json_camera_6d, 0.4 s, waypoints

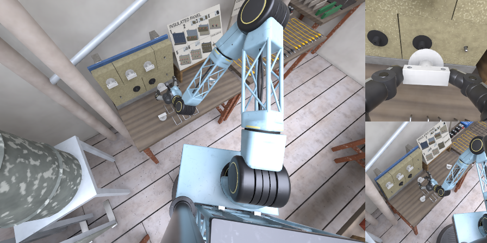R -123 -210 981, -49 -50 72, 82 -53 19, 53, tips 0 -40 175, 30 95 177, 0 37 178, -30 94 176. Base. Camera 1014, 0 -42 -91
{"arm": {"position": [-0.123, -0.210, 0.981], "rotation": [-0.287, -0.685, -0.670, 0.823, -0.534, 0.194], "gripper": 0.053, "thumb": [0.000, -0.040, 0.175], "index": [0.030, 0.095, 0.177], "middle": [0.000, 0.037, 0.178], "ring": [-0.030, 0.094, 0.176]}, "base": [0.000, 0.000, 0.000]}

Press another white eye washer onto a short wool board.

{"arm": {"position": [-0.076, -0.347, 1.008], "rotation": [-0.012, -0.423, -0.906, 0.840, -0.495, 0.221], "gripper": 0.039, "thumb": [0.000, -0.018, 0.170], "index": [0.030, 0.094, 0.177], "middle": [0.000, 0.005, 0.167], "ring": [-0.030, 0.094, 0.176]}, "base": [0.000, 0.000, 0.000]}
